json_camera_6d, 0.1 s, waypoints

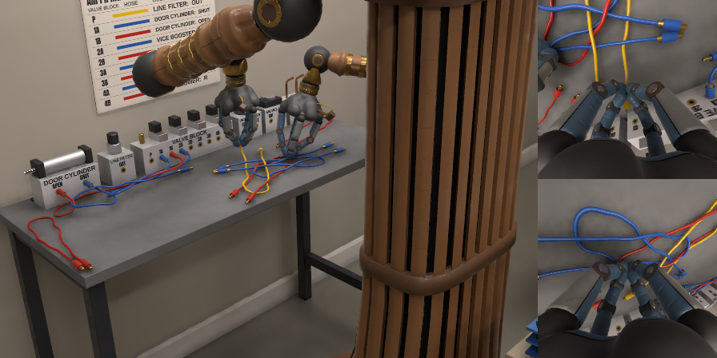R 64 -86 2035, -28 93 22, -96 -27 -6, 0, tips 0 -9 179, 9 0 180, 0 10 180, -9 0 180. L -91 -118 2056, 3 90 44, -54 39 -74, 2, tips 0 10 179, 13 -3 179, 3 -12 174, -11 1 174. Base. Camera 766, -4 -92 -40
{"right": {"position": [0.064, -0.086, 2.035], "rotation": [-0.004, 0.233, -0.973, -0.960, -0.273, -0.062], "gripper": 0.000, "thumb": [0.000, -0.009, 0.179], "index": [0.009, 0.000, 0.180], "middle": [0.000, 0.010, 0.180], "ring": [-0.009, 0.000, 0.180]}, "left": {"position": [-0.091, -0.118, 2.056], "rotation": [0.838, 0.216, -0.501, -0.544, 0.388, -0.744], "gripper": 0.002, "thumb": [0.000, 0.010, 0.179], "index": [0.013, -0.003, 0.179], "middle": [0.003, -0.012, 0.174], "ring": [-0.011, 0.001, 0.174]}, "base": [0.000, 0.000, 0.000]}

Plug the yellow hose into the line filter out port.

{"right": {"position": [0.064, -0.082, 2.037], "rotation": [-0.004, 0.236, -0.972, -0.959, -0.275, -0.062], "gripper": 0.000, "thumb": [0.000, 0.020, 0.158], "index": [-0.033, 0.000, 0.146], "middle": [0.000, -0.034, 0.146], "ring": [0.033, 0.000, 0.146]}, "left": {"position": [-0.091, -0.118, 2.056], "rotation": [0.838, 0.216, -0.501, -0.545, 0.387, -0.744], "gripper": 0.000, "thumb": [0.000, -0.003, 0.171], "index": [-0.009, 0.000, 0.167], "middle": [0.000, -0.003, 0.169], "ring": [-0.003, 0.000, 0.169]}, "base": [0.000, 0.000, -0.001]}
